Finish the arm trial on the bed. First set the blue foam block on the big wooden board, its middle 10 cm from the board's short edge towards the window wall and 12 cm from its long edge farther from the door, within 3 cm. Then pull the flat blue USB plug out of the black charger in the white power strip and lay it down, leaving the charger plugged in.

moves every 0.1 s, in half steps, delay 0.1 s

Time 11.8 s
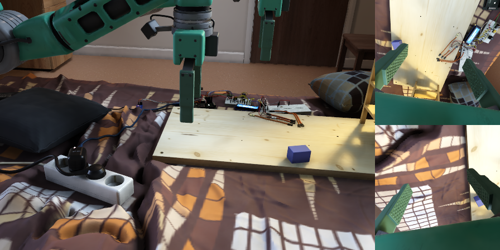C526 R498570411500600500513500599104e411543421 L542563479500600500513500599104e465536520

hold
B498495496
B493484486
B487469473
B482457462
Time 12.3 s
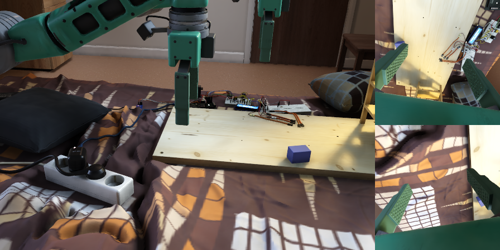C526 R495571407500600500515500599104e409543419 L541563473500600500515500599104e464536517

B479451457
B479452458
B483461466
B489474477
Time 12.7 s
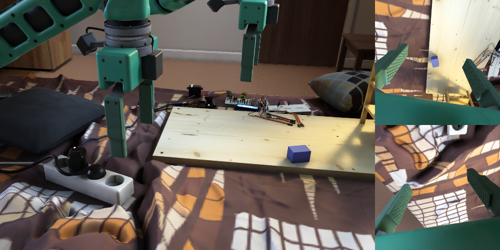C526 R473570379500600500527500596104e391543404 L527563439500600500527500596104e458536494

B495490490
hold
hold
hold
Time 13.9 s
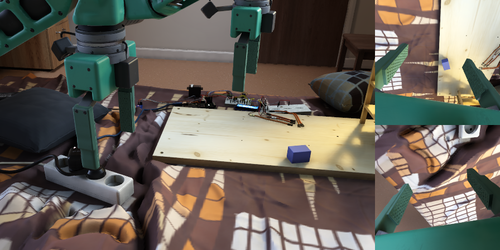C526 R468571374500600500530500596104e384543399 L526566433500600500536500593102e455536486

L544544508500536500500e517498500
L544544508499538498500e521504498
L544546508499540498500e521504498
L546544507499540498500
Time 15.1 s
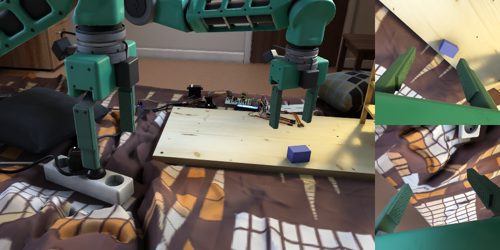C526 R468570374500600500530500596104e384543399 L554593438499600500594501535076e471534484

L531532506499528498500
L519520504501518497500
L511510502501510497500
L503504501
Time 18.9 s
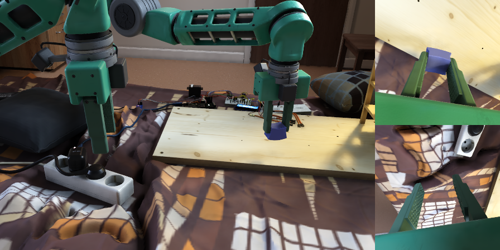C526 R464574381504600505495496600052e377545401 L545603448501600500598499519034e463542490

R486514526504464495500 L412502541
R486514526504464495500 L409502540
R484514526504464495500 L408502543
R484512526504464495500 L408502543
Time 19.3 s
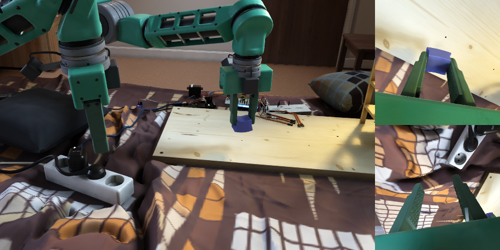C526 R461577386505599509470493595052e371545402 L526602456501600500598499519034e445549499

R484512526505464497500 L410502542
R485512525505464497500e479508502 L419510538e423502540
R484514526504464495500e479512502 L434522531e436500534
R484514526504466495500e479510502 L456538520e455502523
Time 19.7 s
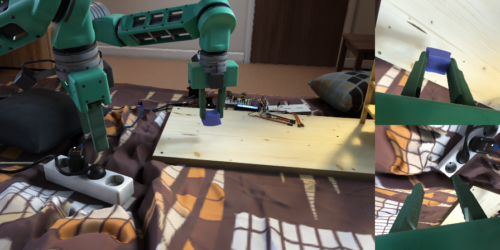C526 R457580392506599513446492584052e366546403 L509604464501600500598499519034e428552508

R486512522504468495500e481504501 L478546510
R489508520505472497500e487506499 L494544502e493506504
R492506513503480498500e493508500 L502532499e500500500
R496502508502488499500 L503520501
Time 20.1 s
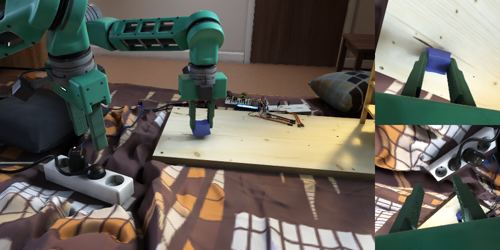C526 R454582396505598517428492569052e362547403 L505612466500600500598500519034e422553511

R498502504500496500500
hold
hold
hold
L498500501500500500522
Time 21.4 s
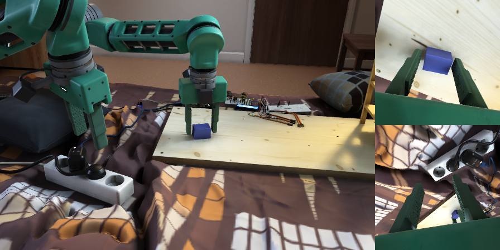C526 R454582397505598518426492567052e362548403 L505614467500600500598500519056e421553511

R495504506502492499500 L499472498
R492506513503484498500 L491448494497500499500
R488510518502476496500 L479424487493500500500
R486512522502470496500 L458428478489500498500
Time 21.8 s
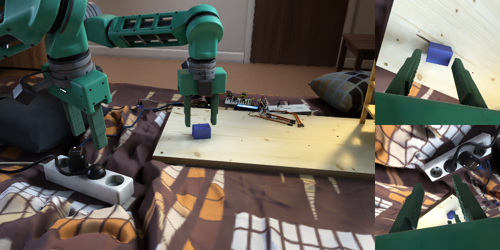C526 R453583399505598519421492561052e361548403 L504606466501600499598500519056e421551512

R482514524504468495500 L432450464486500497500
R481514522505468497500 L408478454484500498500
R480514523505468497500 L401492451483500497500
R484512526504466495500 L399498450482500498500
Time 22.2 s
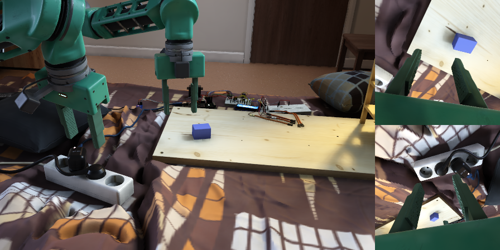C526 R449586404502597523409493541052e357547402 L489597458503599489598500519056e412550518

R484512526504466495500 L401500451482500498500
R482514524504466495500 L400500449483500500500
R482514524504466495500 L400500449483500497500
R482514524504466495500 L400500449483500497500
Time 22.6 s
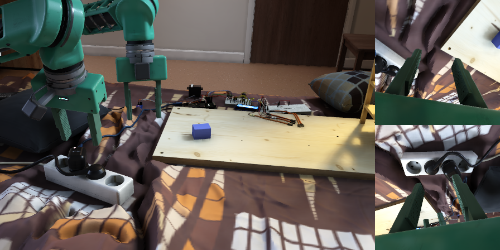C526 R446589409500597526401496517052e354546401 L468597448505597477598500519056e404548531

R484512523505466497500 L401500451482502498500
R484512523505468497500 L404498451483502500500
R486512522504470495500 L408498454484500498500
R487510516502476496500 L421500459487500499500
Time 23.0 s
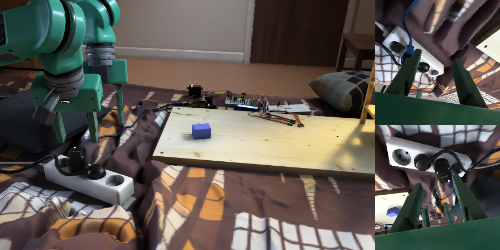C526 R442591414496596528400498492052e352545399 L448596438507594466598500519056e408546546

R491506511502484499500 L444500471490500500500
R495504506502490499500 L468500481493500500500
hold
hold
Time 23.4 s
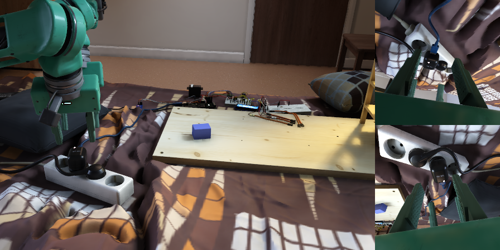C526 R441593416495596529402500481052e350545397 L437596433508592460598500519056e417546551

L500500500
hold
R499508503 L499508496500502500476
R495522506e499500498 L498524489e502516492
R493534507500502500500 L499536484
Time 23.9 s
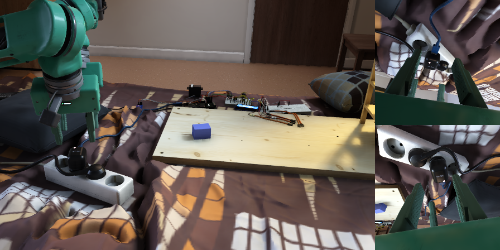C526 R441593416495596529402500481052e350545397 L437597433507591460598500519056e417547551

R491538508 L499540481
R496534508 L500536483500502500500
R497532509 L502534484
R498528508 L503530486
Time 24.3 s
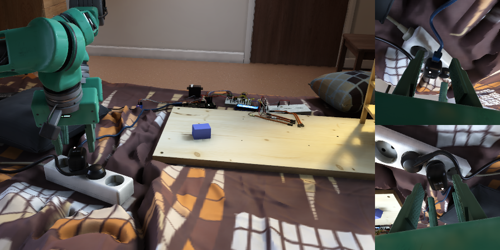C526 R439601418495596529402500482052e348546396 L437605429507592460598500518041e418550548

R497528507 L502528489
R499520506 L502518492
L501508497
hold
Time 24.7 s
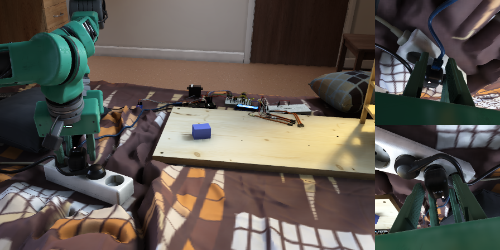C526 R439606420495596529402500482052e348546394 L437610427507592461598500517032e418552545

L500500500
Re502532499 Le499512503
hold
hold
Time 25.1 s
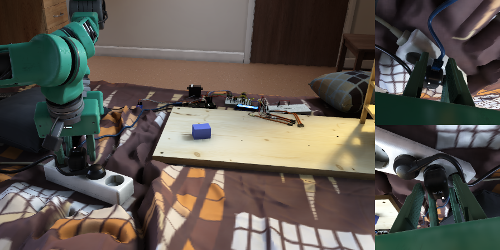C526 R438606420495596529402500482052e347549394 L437610427507591460598500517032e418553545

hold
R497502499500500500460 L497502499500500500468
R500500500500500500460
R500500500500500500460 L500500500
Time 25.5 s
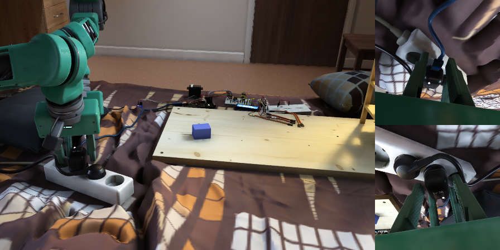C526 R439606420495596529402501482052e347550394 L437610427507591460598500517032e418553545

hold
hold
R500500500500500500460
R500500500500500500464
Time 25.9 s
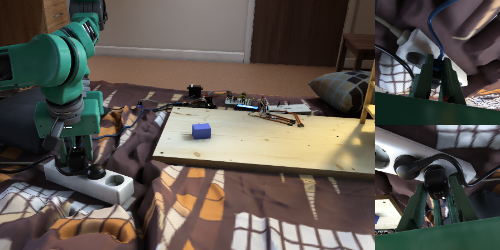C526 R439606420495596529402500482036e347550394 L437610427507591460598500517015e418553545

hold
hold
hold
L501500504
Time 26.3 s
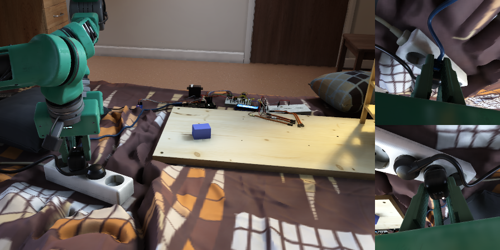C526 R439606420495596529402500483033e347550394 L437610427507591460598500517014e418553545

L500500510
L497500517
R501500497498500501500 L496500522
L495500525
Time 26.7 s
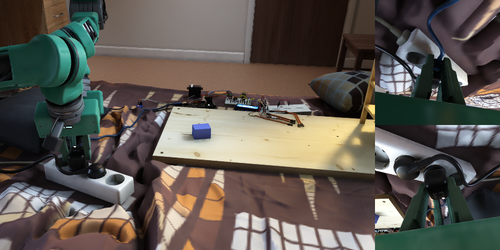C526 R439606420495595530402501483033e347550394 L437610428507591460599500517014e418552547

L495500525
L496500527503500501500
L496502537508500502500
L502504549514500503500
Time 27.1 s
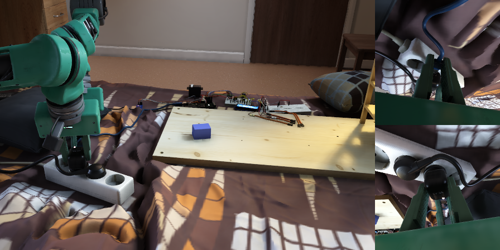C526 R439606420495596529402500483033e348551395 L436610433507592461598500517014e417550551

L512506557517500503500
L519508560517500503500
L519508557517500503500
L516514545516500502500
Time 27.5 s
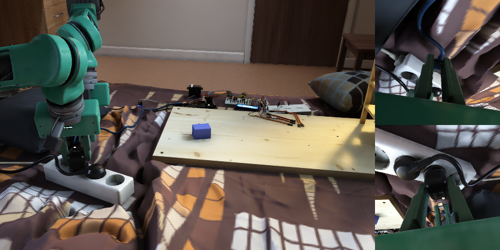C526 R439606420495596529402500483033e348551395 L438611444505595470598500517014e413547555

L511520527513500501500
L506520513510500500500
L502510503
Le499526503
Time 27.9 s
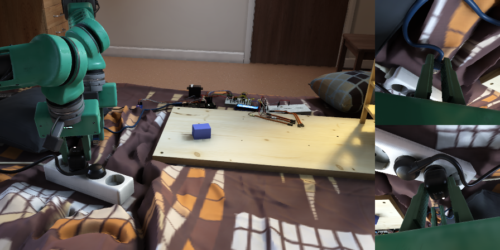C526 R439606420495596529402500483033e348551394 L441615451504598479598500517014e410546554

L500500500e497524502
hold
hold
hold
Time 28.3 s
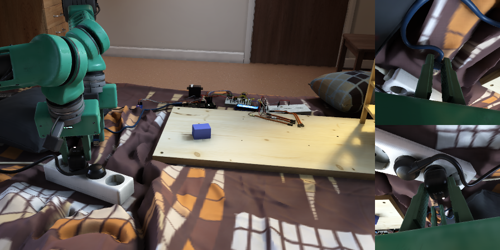C526 R439606420495596529402500483033e348551394 L441615451504598480598500517014e410548554

R500500500500500500519 L500504500
L500508500
L500510500
L500512500e498508501
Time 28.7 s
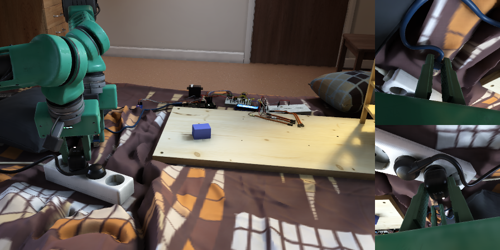C526 R439606420495596529402500483034e348551395 L441616451504598480598500517014e410548554

L500500500e498500501
hold
hold
hold
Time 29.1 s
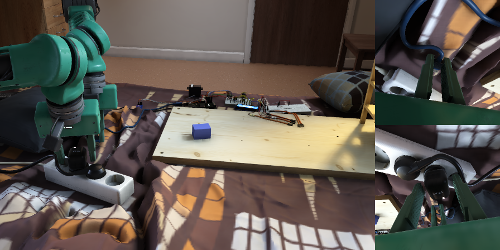C526 R439606420495596529402500483052e348551394 L441616451504598480598500517014e410548554

hold
hold
L501500502500500500515
hold
hold
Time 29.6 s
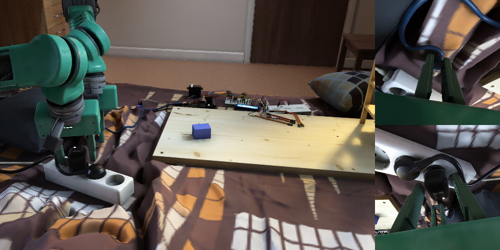C526 R439606420495596529402500483052e348551394 L441616451504598480598500517014e410548554

L500500500
hold
hold
hold
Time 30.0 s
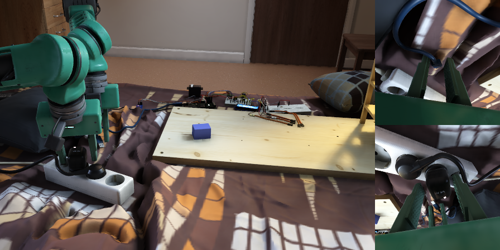C526 R440606420495596529402500483052e348551394 L442615451505598480598499517028e410548554

hold
R495494496 L488498496
R496482493 L488482496
R497468488e501496502 L489460498e499508503
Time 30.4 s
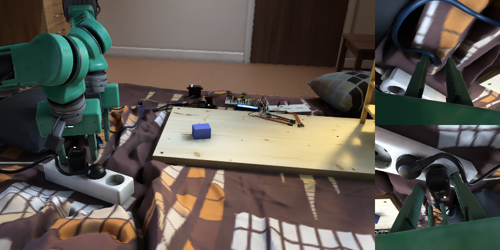C526 R439606420495596529402500482052e348551395 L442615451504598480599499517029e410548554

R503452486 L497436499e500512500
R506444484 L503426501
R508440483 L502422499
R502450484 L500432500
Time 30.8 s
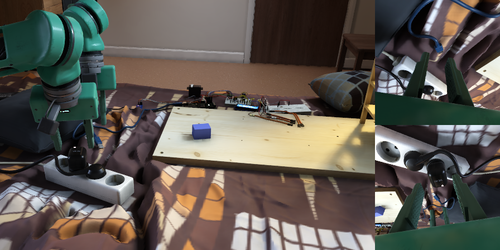C526 R439595416495596529402500483052e349550397 L441602451504598479598500517029e410549554

R502464489 L499450498
R500478493 L500470500
R501490497 L500486500
hold
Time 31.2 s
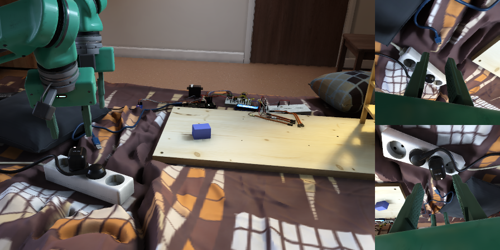C526 R440588414495596529402500483052e350548399 L441592451504598479598500517029e410549552

hold
hold
hold
hold
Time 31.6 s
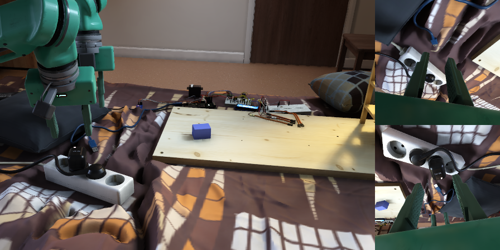C526 R440588414495596529402500483052e351548399 L441592451504598480598500517029e410549552

hold
hold
hold
hold
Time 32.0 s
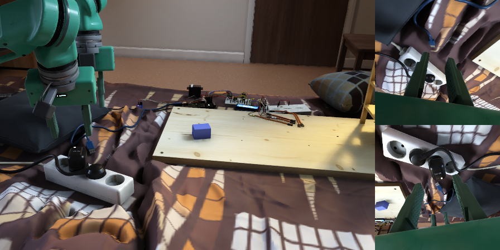C526 R440588414495596529402500483052e351548399 L441592451504598480598500517029e410549552

hold
hold
hold
hold
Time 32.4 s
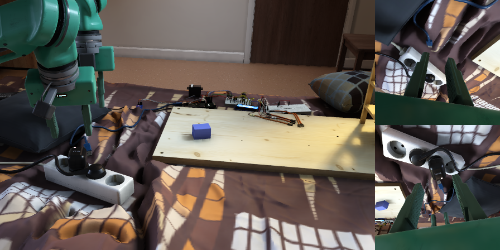C526 R440588414495596529402500483052e351548399 L441592451504598480598500517029e410549552

hold
hold
hold
hold
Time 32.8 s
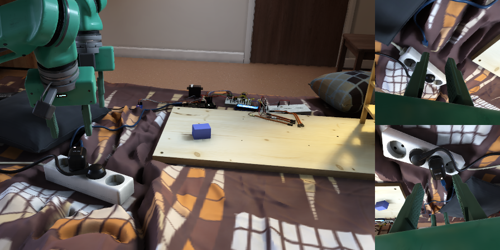C526 R440588414495596529402500483052e351548399 L441592451504598480598500517029e410549552

hold
hold
hold
hold
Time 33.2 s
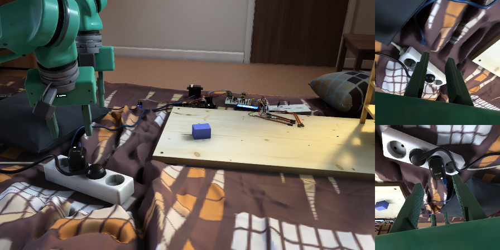C526 R440588414495596529402500483052e351548399 L441592451504598480598500517029e410549552

hold
hold
hold
hold
